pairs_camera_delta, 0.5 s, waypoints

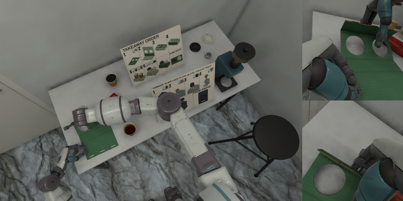R -397 128 1212, 10 55 83, -42 -74 53, 74, tips 21 11 154, 30 105 155, 6 105 154. L -423 309 1193, 67 -7 74, 43 85 -31, 0, tips 25 -43 153, 25 -72 155, 9 -54 93. Base. Camera 2030, 1 -35 -94

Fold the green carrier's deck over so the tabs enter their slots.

R: position x=+21 y=+28 z=-37 rotation rx=+0.6 ry=-0.1 rz=+0.0 grip=-1 thumb thumb_x=+0 thumb_y=+0 thumb_z=+0 index index_x=+0 index_y=-1 index_z=+0 middle middle_x=+0 middle_y=-1 middle_z=+0 | L: position x=+2 y=+4 z=+13 rotation rx=-0.6 ry=-0.3 rz=+0.0 thumb thumb_x=-15 thumb_y=-1 thumb_z=-1 index index_x=-2 index_y=-1 index_z=+1 middle middle_x=+0 middle_y=+0 middle_z=+1 | base forward=+0 left=+0 turn_left=+0.0
